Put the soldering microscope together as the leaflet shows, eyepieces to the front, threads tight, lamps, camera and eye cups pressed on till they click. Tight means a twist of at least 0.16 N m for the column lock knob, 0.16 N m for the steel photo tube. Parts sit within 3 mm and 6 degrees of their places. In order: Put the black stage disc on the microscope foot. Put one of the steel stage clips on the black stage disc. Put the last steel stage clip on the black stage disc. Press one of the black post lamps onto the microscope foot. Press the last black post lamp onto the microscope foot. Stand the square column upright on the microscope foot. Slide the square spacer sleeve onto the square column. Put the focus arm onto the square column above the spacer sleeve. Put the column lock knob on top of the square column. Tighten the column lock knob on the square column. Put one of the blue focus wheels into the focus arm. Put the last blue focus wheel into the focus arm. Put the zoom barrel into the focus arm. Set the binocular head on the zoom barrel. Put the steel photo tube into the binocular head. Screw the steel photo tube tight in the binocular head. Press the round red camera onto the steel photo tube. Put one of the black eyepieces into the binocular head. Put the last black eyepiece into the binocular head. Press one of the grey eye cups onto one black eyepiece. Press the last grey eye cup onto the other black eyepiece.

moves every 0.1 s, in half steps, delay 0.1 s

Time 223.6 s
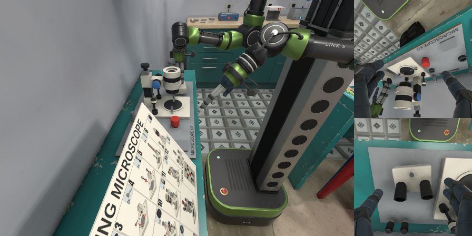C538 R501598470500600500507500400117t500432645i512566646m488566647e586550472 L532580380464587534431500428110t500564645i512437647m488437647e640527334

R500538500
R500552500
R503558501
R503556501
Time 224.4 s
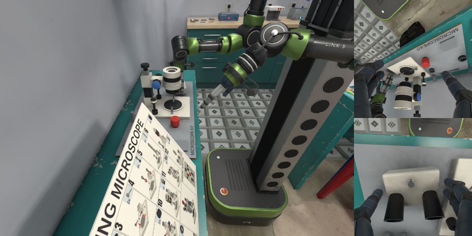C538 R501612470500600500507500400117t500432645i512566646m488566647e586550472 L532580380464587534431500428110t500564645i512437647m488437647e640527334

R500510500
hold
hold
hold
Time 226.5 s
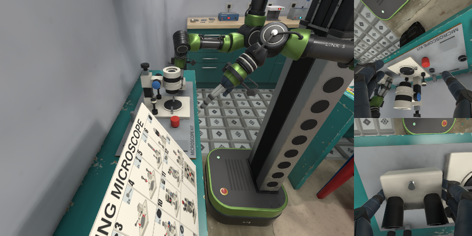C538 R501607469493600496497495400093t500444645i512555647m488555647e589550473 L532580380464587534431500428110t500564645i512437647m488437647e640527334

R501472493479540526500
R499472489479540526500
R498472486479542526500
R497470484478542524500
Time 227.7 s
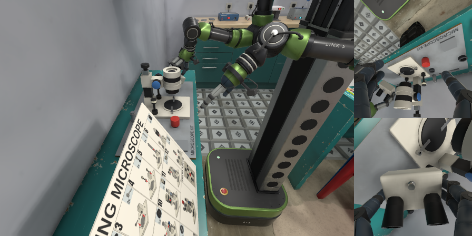C538 R497593462449584484445453431093t500444645i512555647m488555647e599550475 L532580380464587534431500428110t500564645i512437647m488437647e640527334

R483460484476544516500
R482460484476544514500
R481460487476544514500
R481458487475544512500
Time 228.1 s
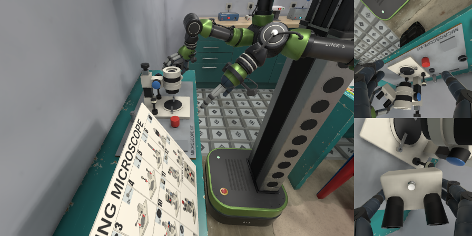C538 R493588459438577487435440453093t500444645i512555647m488555647e600550475 L532580380464587534431500428110t500564645i512437647m488437647e640527334

R479458488475544512500
R478458486476544509500
R478460486476544509500
R481462487477542507500
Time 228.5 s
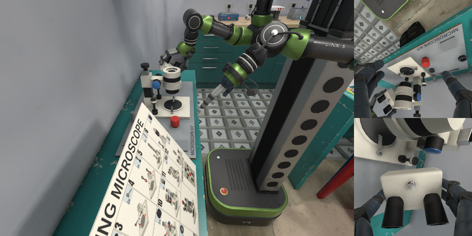C538 R490581458431572493431431478093t500444645i512554647m488554647e598550475 L532580380464587534431500428110t500564645i512437647m488437647e640527334

R488472493483530506500
hold
hold
R500494500498502501500
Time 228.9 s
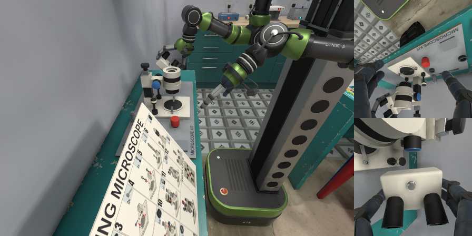C538 R487577456428569500431428498093t500444645i512554647m488554647e595550474 L532580380464587534431500428110t500564645i512437647m488437647e640527334

hold
hold
R496484497492514502500
R491472495484528503500
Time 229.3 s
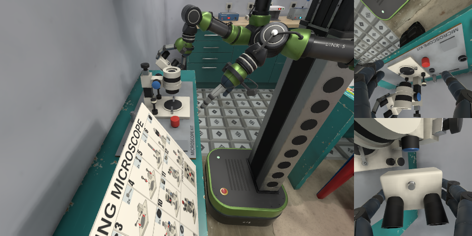C538 R486576456428569500431428499093t500444645i512554647m488554647e595550474 L532580380464587534431500428110t500564645i512437647m488437647e640527334

R485460492478540504500
R484458490475544503500
R483458488474544501500
R484460490474544501500
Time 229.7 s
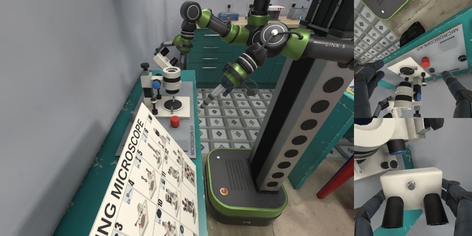C538 R484572455427568506434427519093t500444645i512554647m488554647e592550473 L532580380464587534431500428110t500564645i512437647m488437647e640527334

R485460487471544500500
R487460486471544499500
R490462485471544496500
R490464483471542496500
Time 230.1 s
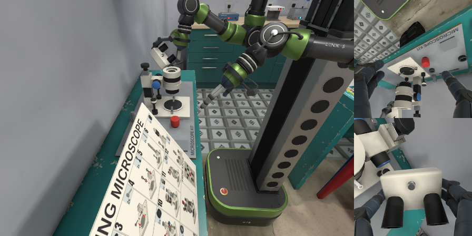C538 R481566453429570513442432545093t500444645i512554647m488554647e587550472 L532580380464587534431500428110t500564645i512437647m488437647e640527334

R493466481472542493500
R494468478472542491500
R498470477471542490500
R500472476470540488500
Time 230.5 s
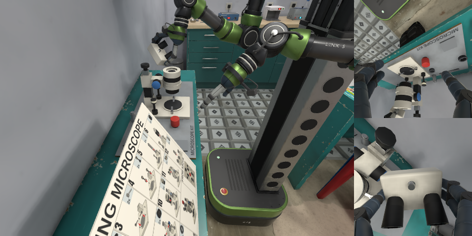C538 R480561451436574518453443567093t500444645i512554647m488554647e581550471 L532580380464587534431500428110t500564645i512437647m488437647e640527334

R502474472471540485500
R503476470470538483500
R508480465470538479500
R511482464472536478500
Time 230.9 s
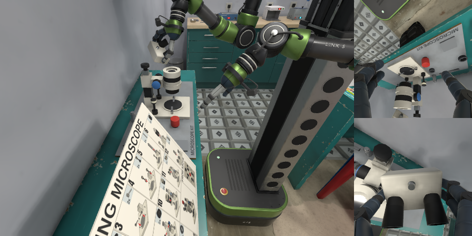C538 R480558446446582519466458584093t500444645i512555647m488555647e576549469 L532580380464587534431500428110t500564645i512437647m488437647e640527334

R517486461473536475500
R520488459472534474500
R526492457473532471500
R528494456474532468500
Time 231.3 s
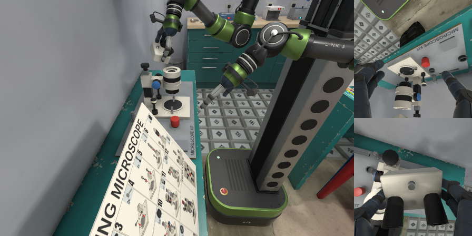C538 R482556440461591515480476595093t500444645i512555647m488555647e570548467 L532580380464587534431500428110t500564645i512437647m488437647e640527334

R530500457476530467500
R531502459479528466500
R530504461483524468500
R528504467484520472500
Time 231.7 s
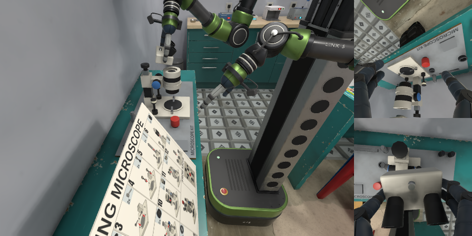C538 R486556433480598507494491599093t500444645i512555647m488555647e567547466 L532580380464587534431500428110t500564645i512437647m488437647e640527334

R526504472488516475500
R522502476491512480500
R516502483493510486500
R510500489496506491500
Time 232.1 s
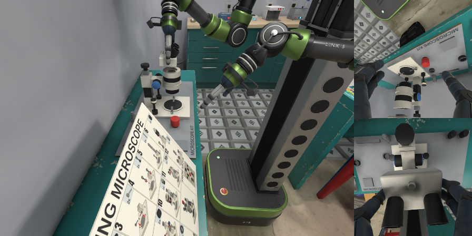C538 R491558428495600502503499600093t500444645i512555647m488555647e565546466 L532580380464587534431500428110t500564645i512437647m488437647e640527334

R506498495497504495500
hold
hold
hold
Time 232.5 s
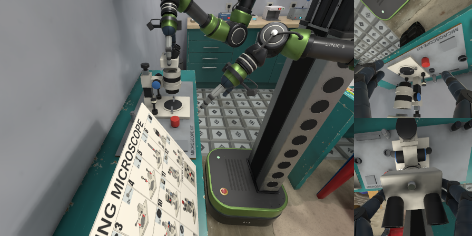C538 R492558426499600500506500600093t500444645i512555647m488555647e565546465 L532580380464587534431500428110t500564645i512437647m488437647e640527334

R504500500
R506506499
R508510498499500498500
R508512498
R506512499
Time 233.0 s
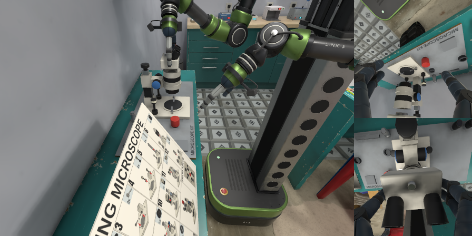C538 R492560426500600500506501600093t500444645i512555647m488555647e566546465 L532580380464587534431500428110t500564645i512437647m488437647e640527334

R504514500
R503514501
R502514499
R500510500
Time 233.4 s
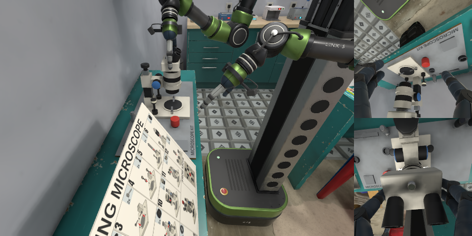C538 R493562426500600499506501600093t500444645i512555647m488555647e567547466 L532580380464587534431500428110t500564645i512437647m488437647e640527334

R500508500
hold
R503500501
R503498501
